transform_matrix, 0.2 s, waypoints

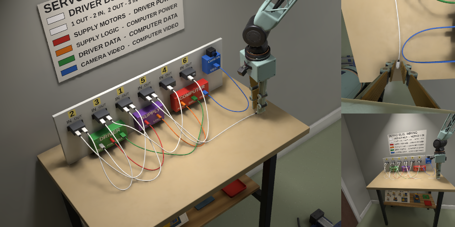R 271 -524 43, -7 1 -100, -19 -98 0, 23. Base. Camera 1314 474 1198, -41 -65 -64, -81 59 -8
matrix: 0.979 -0.195 -0.065 0.271 -0.194 -0.981 0.013 -0.524 -0.066 0.000 -0.998 0.043; gripper: 0.023
base: 0.000 0.000 0.000

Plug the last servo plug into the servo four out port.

matrix: 0.977 -0.204 -0.065 0.271 -0.204 -0.979 0.014 -0.525 -0.067 -0.001 -0.998 0.034; gripper: 0.026
